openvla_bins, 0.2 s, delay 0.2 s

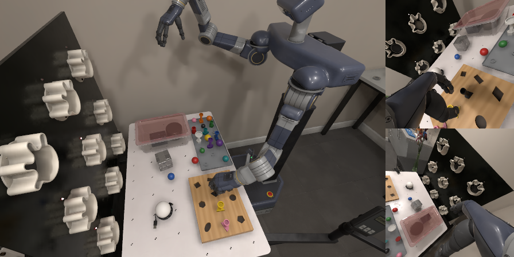R -91 -409 857, 3 71 70, -75 48 -45, 96, tips 15 -12 123, 21 106 124, 4 106 125, -13 107 122, -28 104 102. L 128 259 801, 2 71 71, 98 12 -14, 41, tips 15 -19 125, 24 -75 125, 7 -75 125, -10 -39 65, -21 -39 59. Base. Camera 881, -3 -71 -70

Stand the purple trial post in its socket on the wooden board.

128 128 128 128 128 128 255 128 128 128 128 128 128 128 128 128 128 128 128 128 128 128 125 99 154 129 126 125 109 128 128 128 128 128 128 128 128 128 128 128 128 128 128 128 128 128 128
